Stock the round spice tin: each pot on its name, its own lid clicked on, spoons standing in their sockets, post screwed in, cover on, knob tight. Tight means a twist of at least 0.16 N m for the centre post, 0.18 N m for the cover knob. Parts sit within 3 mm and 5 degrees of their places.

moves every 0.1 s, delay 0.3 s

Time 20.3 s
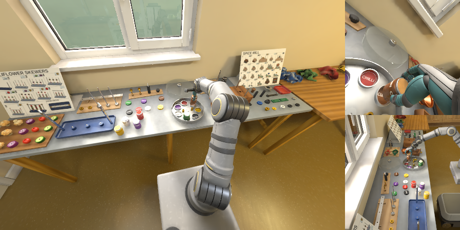C549 R539640411500600500515500599037t514514604i519564605m503563605e543567311

hold
R500506499
R500512498
R500516498
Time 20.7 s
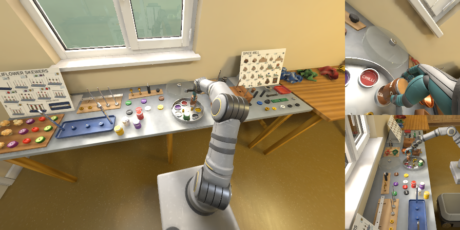C549 R539640411500600500515500599037t513514604i519564605m503563605e543567311

R500517499e503504504
R500515499
R500514499
hold
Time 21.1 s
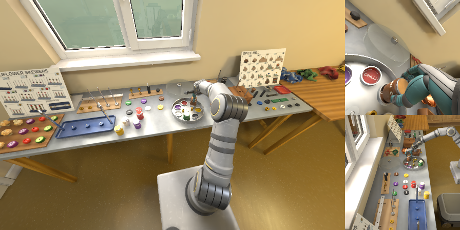C549 R539645411500600500515500599037t513514604i519564605m503563605e543568312

R500504500
hold
hold
Rt500511498i499493499m500496499
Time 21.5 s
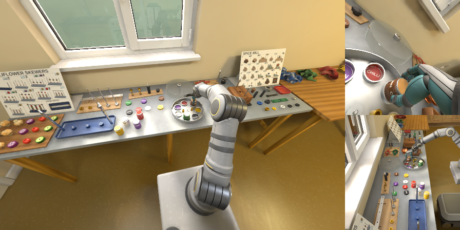C549 R539649411500600500515500599037t513514604i519564605m503563605e544569313

Rt500501500i500500501m500499500
Rt500499500i500501500m500501500
R501500500499501500500t500499500i500501500m500502500
Rt500498500i500502499m500502500
R500499500t500498500i500503500m500503500
R500490500500500500500t500492500i500508500m500508500
R498480500500499500500t500494500i499507500
R491471500i499504500
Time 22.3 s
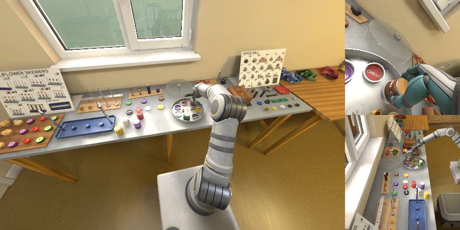C549 R539649411500600500516500599042t513511604i519566605m503565605e543569313

R480469500500498500500t500499500
R462474501
R445482502500497500500
R434490501500497500500
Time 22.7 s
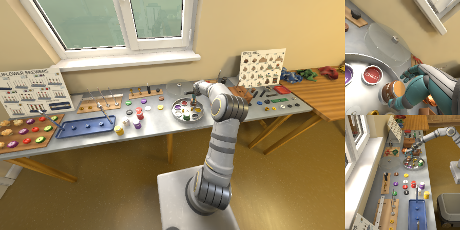C549 R538642411500600500515500599055t513505605i518573606m503573605e543567311

R430495500500496500500
R429498496500496500500
R429499493500496500500
R429499488500496500500
